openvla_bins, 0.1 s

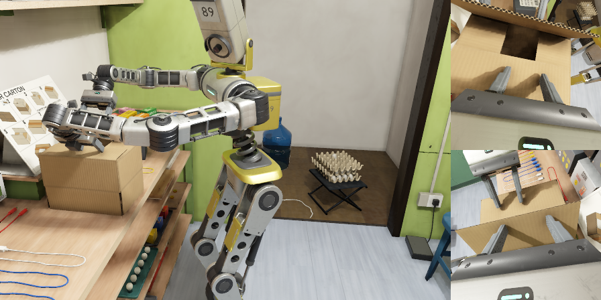R -456 -92 1281, -13 91 -40, -99 -7 15, 80. L -431 -8 1199, 11 39 92, 98 8 -15, 60. Base. Camera 675, 1 -92 -38

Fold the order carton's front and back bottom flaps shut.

128 130 127 128 128 128 185 128 128 128 128 128 128 139 128 128 128
